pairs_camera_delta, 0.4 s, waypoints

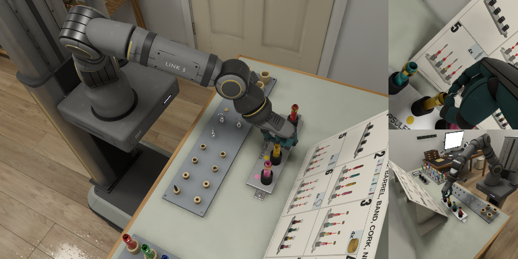R 196 36 807, 11 58 81, 87 33 -36, 0, tips 14 29 91, 16 45 92, 6 37 57. Base. Camera 1636, -12 -58 -80

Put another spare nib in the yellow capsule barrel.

position x=-2 y=-5 z=-8 rotation rx=+0.1 ry=-0.2 rz=-0.1 grip=+9 thumb thumb_x=+0 thumb_y=-8 thumb_z=+1 index index_x=-1 index_y=+11 index_z=+0 middle middle_x=+0 middle_y=+0 middle_z=+2 | base forward=+0 left=+0 turn_left=+0.0
